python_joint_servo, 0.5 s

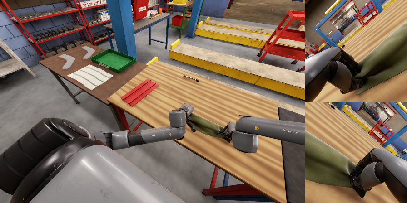R joints 94 53 -121 104 -148 46 -67, 559 -168 23, 11 -1 -99, 99 -9 11, 0, tips 16 37 124, 24 53 125, 6 52 125, -13 48 121. L joints 12 23 -46 102 -18 -58 57, 564 59 22, 27 -2 -96, -96 9 -27, 16, tips 16 -29 123, 25 -61 125, 6 -61 125, -13 -40 67. Torso joints 751. Base. Camera 114 40 622, 56 34 -76, 52 -85 0
right.servo_j([1.632, 0.927, -2.110, 1.817, -2.576, 0.809, -1.161])
right.gripper.move(0.000)
right.move_thumb(0.016, 0.037, 0.124)
right.move_index(0.024, 0.053, 0.125)
right.move_middle(0.006, 0.052, 0.125)
right.move_ring(-0.013, 0.048, 0.121)
left.servo_j([0.201, 0.400, -0.800, 1.783, -0.310, -1.013, 0.988])
left.gripper.move(0.016)
left.move_thumb(0.016, -0.029, 0.123)
left.move_index(0.025, -0.061, 0.125)
left.move_middle(0.006, -0.061, 0.125)
left.move_ring(-0.013, -0.040, 0.067)
torso.move(0.751)
base.move(0.000, 0.000, 0.000)

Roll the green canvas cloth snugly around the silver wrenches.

right.servo_j([1.629, 0.923, -2.111, 1.808, -2.573, 0.804, -1.164])
right.move_thumb(0.018, 0.049, 0.121)
right.move_index(0.023, 0.046, 0.123)
right.move_middle(0.006, 0.049, 0.124)
left.servo_j([0.172, 0.394, -0.802, 1.743, -0.439, -0.916, 1.059])
left.gripper.move(0.000)
left.move_thumb(0.017, -0.037, 0.124)
left.move_index(0.023, -0.051, 0.125)
left.move_middle(0.006, -0.050, 0.124)
left.move_ring(-0.013, -0.040, 0.066)
